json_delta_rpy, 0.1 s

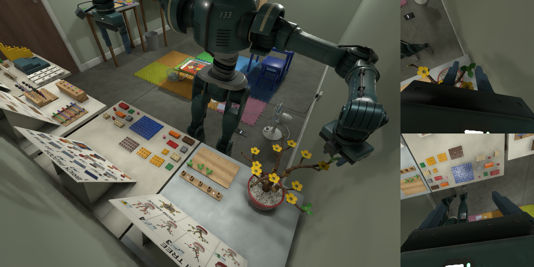R 408 -266 455, 0 0 -100, 0 -100 0, 110. L 352 596 316, -28 20 -94, 57 82 0, 39. Base. Camera 839 421 779, -54 -36 -76, -56 83 1

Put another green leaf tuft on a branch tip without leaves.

{"left": {"grip": 0.25}}
